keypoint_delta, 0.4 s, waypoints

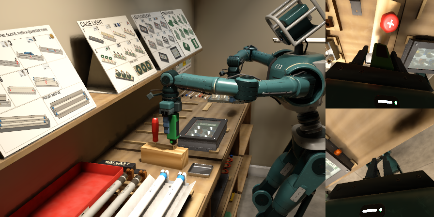R 368 538 1933, -1 100 0, 63 1 78, 17. L 20 511 1423, 0 100 -1, 45 1 89, 64. Base. Camera 675, -1 29 96, 100 2 0

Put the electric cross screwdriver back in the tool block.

R500500500500500500500500500 L500458500500499500500499500
